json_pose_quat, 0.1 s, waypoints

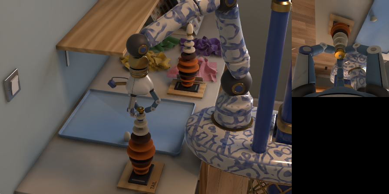R 342 256 292, -2 0 -100, -19 -98 0, 31, tips 0 -23 132, 20 12 132, -20 11 133. Base. Camera -99 1492 1184, 27 -80 -54, -95 -32 -1
{"arm": {"position": [0.342, 0.256, 0.292], "rotation": [0.002, 0.995, -0.096, -0.008], "gripper": 0.031, "thumb": [0.000, -0.023, 0.132], "index": [0.020, 0.012, 0.132], "middle": [-0.020, 0.011, 0.133]}, "base": [0.000, 0.000, 0.000]}

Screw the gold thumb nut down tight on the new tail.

{"arm": {"position": [0.342, 0.257, 0.292], "rotation": [0.000, 0.988, 0.156, -0.007], "gripper": 0.030, "index": [0.020, 0.011, 0.132]}}
